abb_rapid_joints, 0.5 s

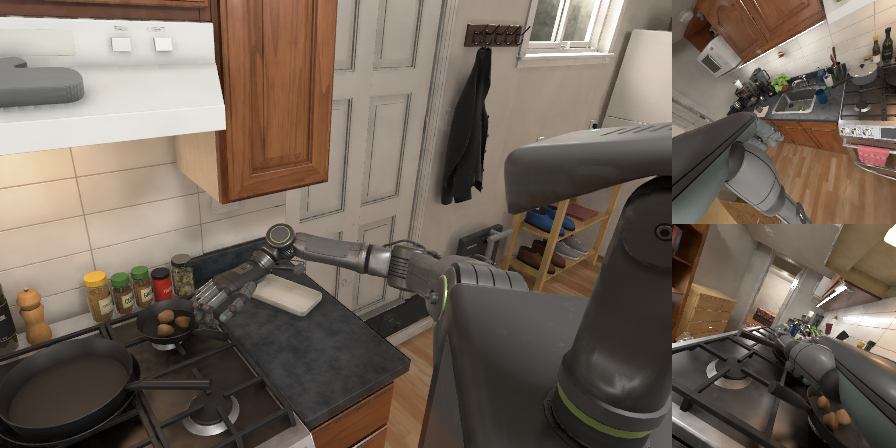R joints 5 65 81 125 -67 -67, 541 -536 1016, 16 43 -89, 59 68 44, 0, tips 76 114 94, 27 96 125, 5 100 132, -15 94 126, -38 82 109. L joints 21 146 110 138 -57 21, 442 404 1522, 0 0 -100, -100 0 0, 114, tips 18 13 147, 25 -124 148, 5 -124 149, -15 -125 145, -33 -123 122. Torso joints 827. Camera 224 252 1700, 9 -89 -44, -99 -13 6
T_ROB_R: MoveAbsJ [5.2,64.5,81.3,124.8,-67.0,-67.1], vmax, fine, tool0;
T_ROB_R: g_MoveTo 0.0;
T_ROB_R: Set_thumb [76.4,114.1,94.5];
T_ROB_R: Set_index [27.3,95.5,125.1];
T_ROB_R: Set_middle [5.5,100.2,132.2];
T_ROB_R: Set_ring [-15.4,93.5,126.4];
T_ROB_R: Set_little [-37.5,81.5,108.7];
T_ROB_L: MoveAbsJ [21.0,146.4,110.4,137.5,-57.5,20.5], vmax, fine, tool0;
T_ROB_L: g_MoveTo 114.2;
T_ROB_L: Set_thumb [17.9,12.6,147.0];
T_ROB_L: Set_index [25.1,-124.1,148.4];
T_ROB_L: Set_middle [4.8,-124.5,149.1];
T_ROB_L: Set_ring [-14.9,-125.1,144.7];
T_ROB_L: Set_little [-33.4,-122.9,122.4];
Set_torso [827.1];

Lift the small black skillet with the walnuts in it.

T_ROB_R: MoveAbsJ [21.9,54.1,65.5,115.3,-93.8,-62.7], vmax, fine, tool0;
T_ROB_R: Set_thumb [76.5,114.0,94.5];
T_ROB_R: Set_index [27.3,95.6,124.7];
T_ROB_R: Set_middle [5.8,100.6,132.6];
T_ROB_R: Set_ring [-15.3,93.4,126.3];
T_ROB_R: Set_little [-37.5,81.4,108.7];
T_ROB_L: MoveAbsJ [21.4,146.2,110.5,137.3,-57.8,20.8], vmax, fine, tool0;
